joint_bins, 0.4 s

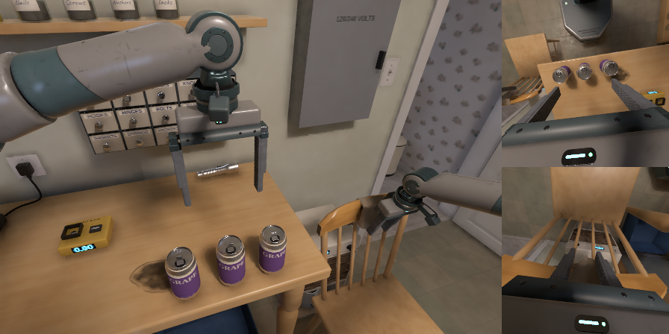R joints 67 76 -88 85 83 -54 11, 581 -629 801, 26 0 -97, 0 100 0, 50. L joints 104 4 -79 92 105 -101 91, 514 -94 1155, 0 0 -100, 0 100 0, 128. Torso joints 715. Camera 140 -30 1459, 79 -25 -55, -30 -95 0

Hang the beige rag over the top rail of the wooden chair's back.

129 139 129 143 126 125 132 100 128 128 128 128 128 128 128 255 128
